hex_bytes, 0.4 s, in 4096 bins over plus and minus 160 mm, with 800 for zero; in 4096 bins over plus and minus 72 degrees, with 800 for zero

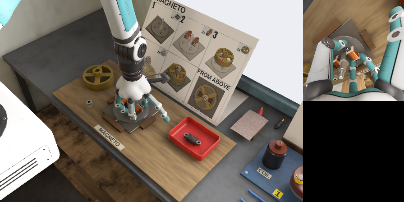R -62 775 724, 0 100 0, -70 0 -72, 41, tips 0 -40 148, 106 -34 134, 14 17 148, -15 17 146, -111 -37 130. Camera 817, -1 71 70, 100 1 0

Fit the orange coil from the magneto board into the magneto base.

8008037FC800800800A3E8006E381B80080080084D84F8107D4833801800800800
